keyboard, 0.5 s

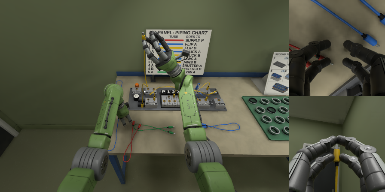R 19 224 510, -64 -76 11, 23 -5 97, 0, tips 18 -6 147, 18 6 148, -18 11 147, -18 -12 146. L -114 710 487, 12 99 7, -50 0 87, 20, tips 18 18 147, 18 -18 147, -18 -19 146, -18 19 147. Base. Head 0 46. Camera 743, 0 72 70, 100 0 0

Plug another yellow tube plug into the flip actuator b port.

-
